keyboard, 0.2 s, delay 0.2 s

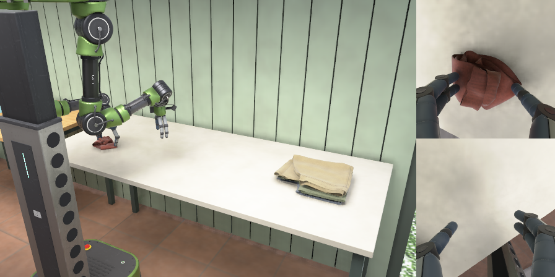R -247 679 1702, 0 100 0, 38 1 -92, 100, tips 0 -59 146, 12 58 147, -12 58 147. L -585 821 1922, -24 96 11, 88 27 -39, 90, tips 0 54 145, 12 -54 147, -12 -53 146. Base. Camera 856, -1 39 92, 100 2 0

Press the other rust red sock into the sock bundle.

L> d3 s3 i1 e1 j1 x22 thumb 0 -17 1 index 0 12 0 middle 0 12 0
